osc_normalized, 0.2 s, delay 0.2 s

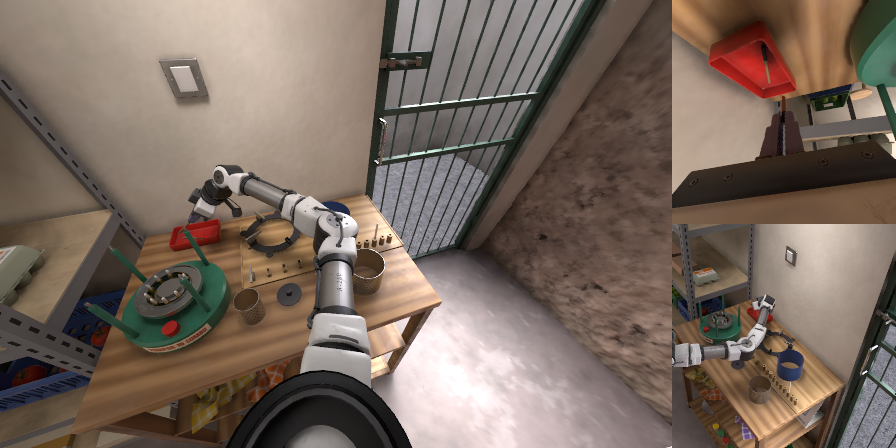R 866 356 135, 11 73 -67, -99 6 -9, 5. Base. Camera 252 -13 617, 72 -12 -68, -16 -99 0

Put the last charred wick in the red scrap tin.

[0.081, 0.004, -0.064, 0.095, 0.020, -0.070, 0.99, 0.000, 0.000, 0.000]
